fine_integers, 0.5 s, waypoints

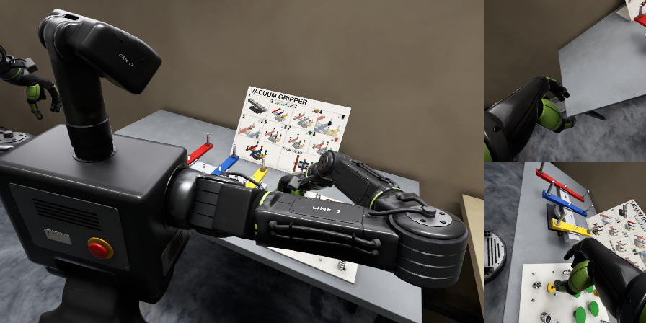R 315 -337 107, 0 1 -100, 68 73 0, 32, tips 15 13 125, 15 78 126, 7 44 74, -10 40 66, -21 39 59. L 327 421 266, 0 0 -100, -100 0 0, 42, tips 15 -19 124, 23 -76 125, 6 -76 125, -10 -40 66, -21 -39 59. Base. Camera -357 -344 660, 83 18 -53, 25 -97 6
31508,-33729,10672,-11430,-29231,-85,3237,1487,1344,12476,1474,7800,12574,656,4361,7412,-1029,4003,6604,-2110,3941,5930,32665,42101,26582,-22245,22174,-11,4218,1507,-1856,12436,2330,-7579,12530,606,-7568,12520,-984,-4022,6569,-2115,-3871,5935,0,0,0

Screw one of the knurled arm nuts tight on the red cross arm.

31434,-38088,5923,-13177,-28528,33,2223,1537,1911,12407,1538,7504,12505,627,4358,7357,-997,4020,6533,-2131,3926,5978,32675,42086,26568,-22254,22180,-5,4257,1496,-1867,12436,2327,-7583,12528,609,-7564,12523,-988,-4025,6587,-2161,-3870,5933,-1,-2,1
